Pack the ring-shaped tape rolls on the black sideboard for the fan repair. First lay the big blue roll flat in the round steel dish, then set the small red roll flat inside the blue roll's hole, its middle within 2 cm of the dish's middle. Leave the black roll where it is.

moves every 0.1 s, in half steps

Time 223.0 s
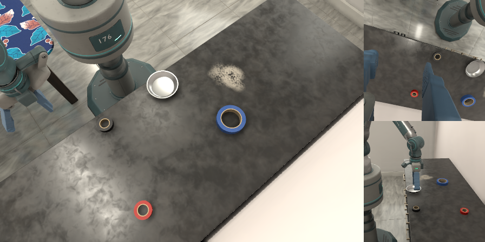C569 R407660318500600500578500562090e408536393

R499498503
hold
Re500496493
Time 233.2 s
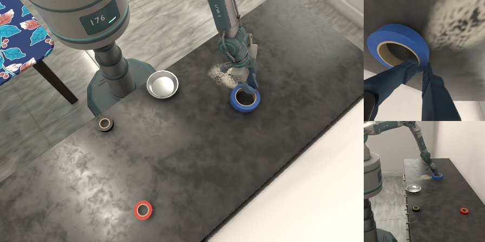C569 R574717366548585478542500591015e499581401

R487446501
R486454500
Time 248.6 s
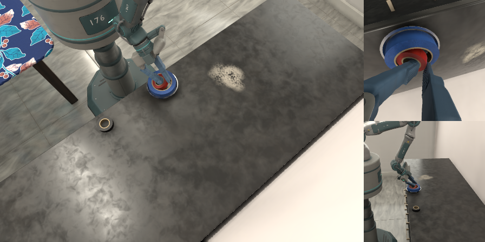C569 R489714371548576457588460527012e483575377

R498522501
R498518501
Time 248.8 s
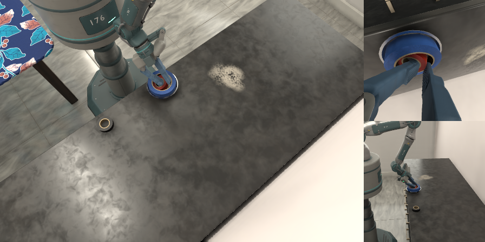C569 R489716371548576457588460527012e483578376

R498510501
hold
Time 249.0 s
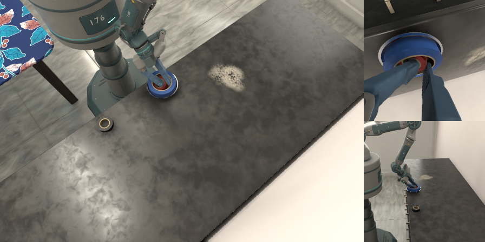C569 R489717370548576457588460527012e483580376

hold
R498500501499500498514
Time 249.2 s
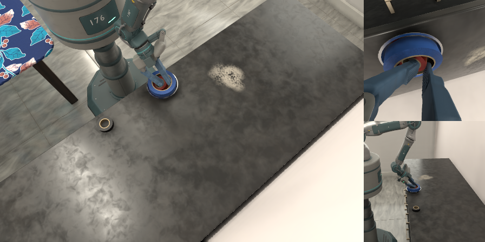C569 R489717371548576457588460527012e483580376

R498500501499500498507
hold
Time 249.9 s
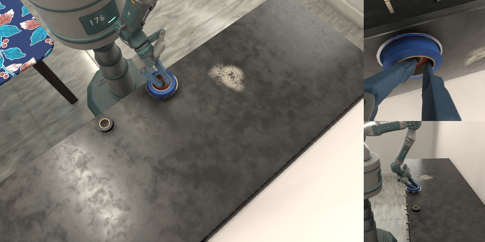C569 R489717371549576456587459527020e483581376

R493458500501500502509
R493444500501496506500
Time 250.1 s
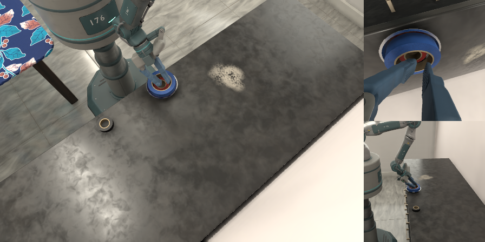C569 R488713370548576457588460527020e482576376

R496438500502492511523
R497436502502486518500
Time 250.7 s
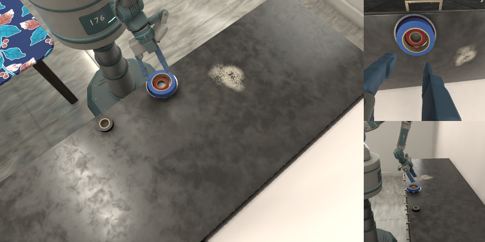C569 R488694371538586466588477541065e472544385

R499462503502488515500
R499480503
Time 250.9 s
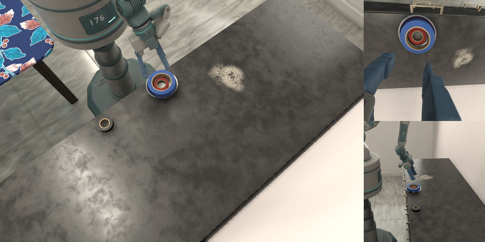C569 R488690371535589469588481544065e469538389

R498494501501498502500
hold
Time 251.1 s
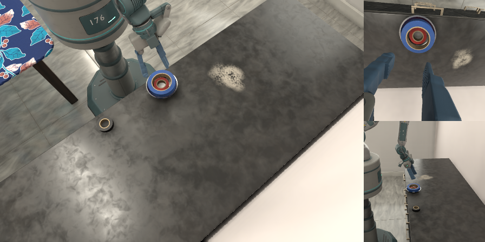C569 R488689371534589470587482545065e469537389

hold
hold
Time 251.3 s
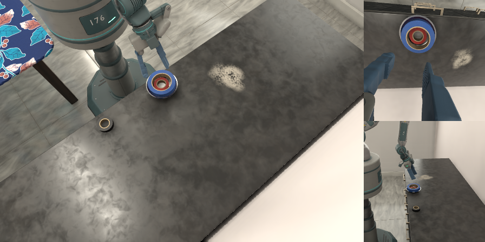C569 R488689371534589470587482545065e468537389

hold
hold
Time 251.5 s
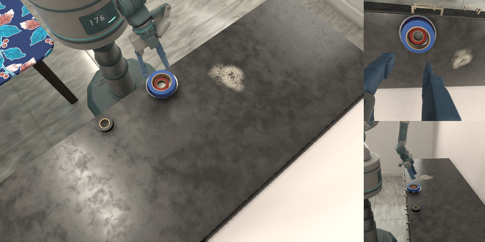C569 R488689371534589470587482545065e468537389

hold
hold
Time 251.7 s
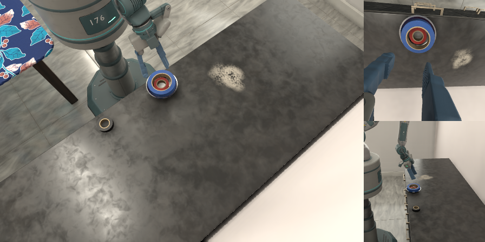C569 R488689371534589470587482545065e468537389

hold
hold
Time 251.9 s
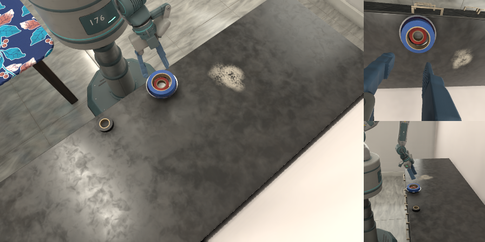C569 R488689371534589470587482545065e468537389

done
